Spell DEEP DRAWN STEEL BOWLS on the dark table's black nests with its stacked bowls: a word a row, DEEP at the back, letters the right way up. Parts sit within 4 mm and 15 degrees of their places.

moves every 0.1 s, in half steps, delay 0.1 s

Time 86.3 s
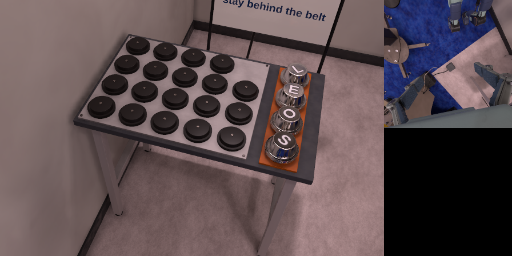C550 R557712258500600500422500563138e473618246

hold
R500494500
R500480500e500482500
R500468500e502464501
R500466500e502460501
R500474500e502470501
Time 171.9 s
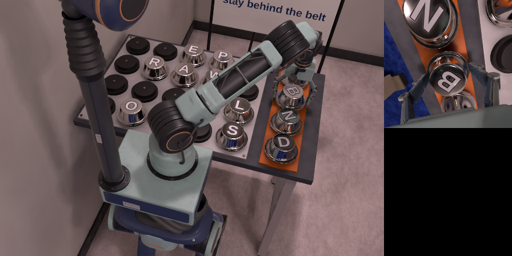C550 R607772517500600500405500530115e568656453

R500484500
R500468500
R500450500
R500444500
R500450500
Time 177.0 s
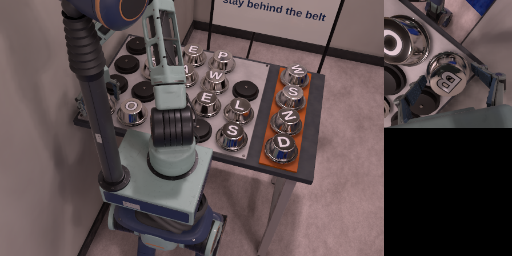C550 R426774507500600500419500442126e483640487

hold
R500492500
R500480500
R500460500
R509448498
R543446494
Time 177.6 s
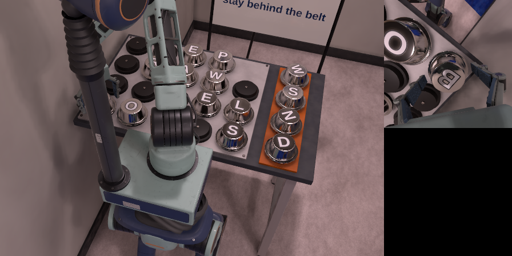C550 R426768507500600500419500442126e486636484

R583454489e567454458
R612472484e579458453
R625488479e576462450
R628498476e571466446
R633500475e567470443
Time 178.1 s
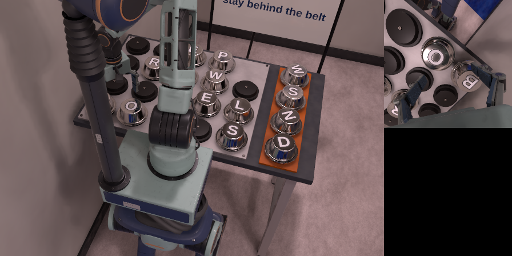C550 R452759503500600501419500442126e505624470

R631500475498498499500
R630500472
R626500469
R629500466
R627500465e544486436
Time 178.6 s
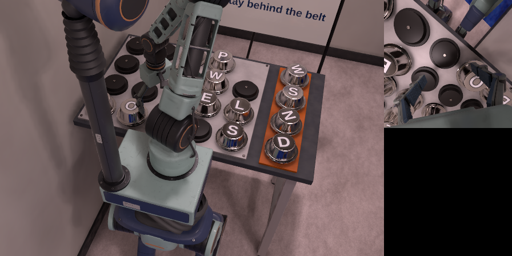C550 R487759495499600500419499441126e520618452

R627500465e544490438
R627500461e540494437
R625500460e536496438
R628500457499498496500e533500439
R628498457
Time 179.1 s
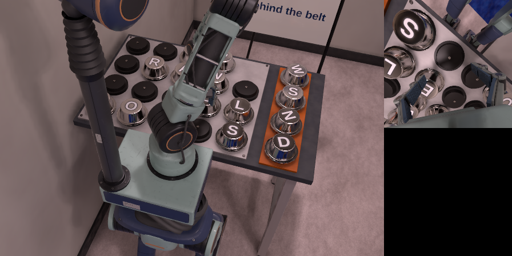C550 R521759485499600500419499441126e533617435

R625498454499500498500
R627498453
R625500452
R626500448e538520443
R621500447e538524443
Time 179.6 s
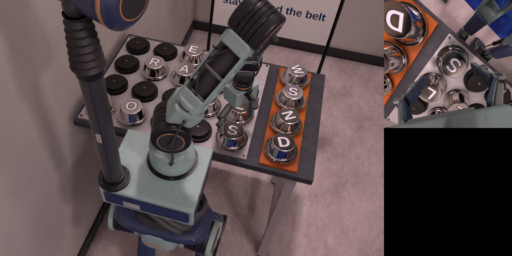C550 R555759472499600500420499440126e543621418

R621500447499500498500
R614500449499498498500
R599500455
R571498465
R544498478
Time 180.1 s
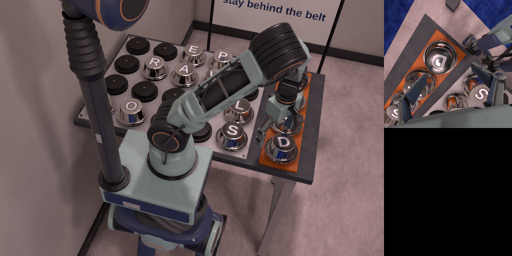C550 R584759459499600500420500440126e551627406

R521500492
R509500498
hold
hold
hold
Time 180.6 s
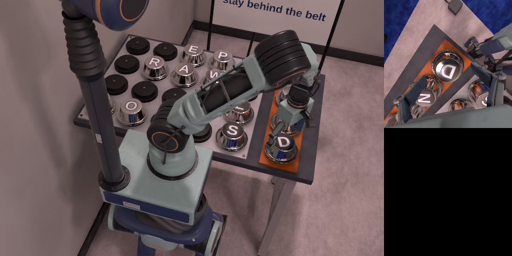C550 R589759457500600500420500440126e552628406

R500536500
R500568500e543536511
R499568502500498500500
R500544500
R500522500
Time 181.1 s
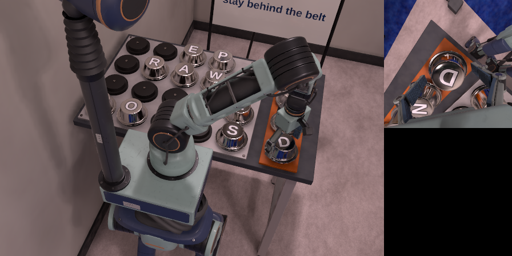C550 R589771457500600500421500439126e560635408

hold
hold
R500500500
hold
hold
R500500500500500500483
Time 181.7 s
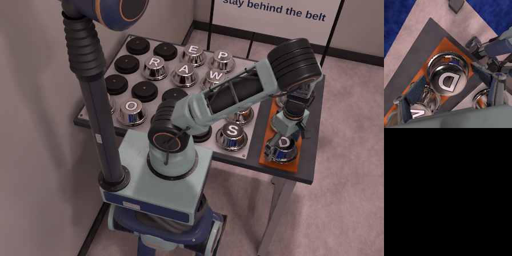C550 R589773457500600500421500439126e560635409

hold
hold
hold
R500498500
R500490500500500500492
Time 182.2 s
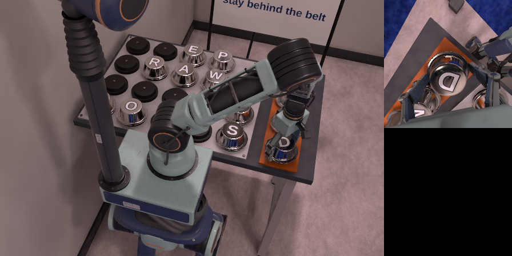C550 R589772457500600500421500439116e560635409

R498476499
R500456500
R500442500
R500444500
R500456500
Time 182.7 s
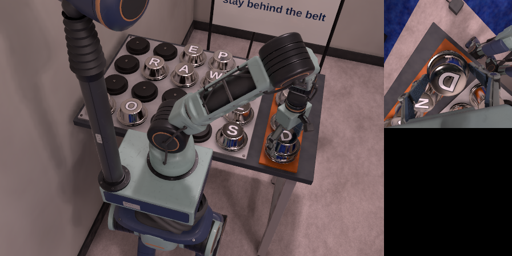C550 R588761457501600500421501439116e553629406

R500476500
hold
hold
R489500509
R473500521500502500500
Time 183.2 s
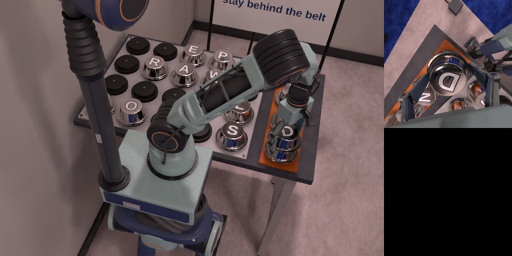C550 R588758457500600500421500439116e551627406

R448500541500504500500e492490527
R426500559500506500500
R408498570500506500500
R397500579501506502500
R394500581501506502500
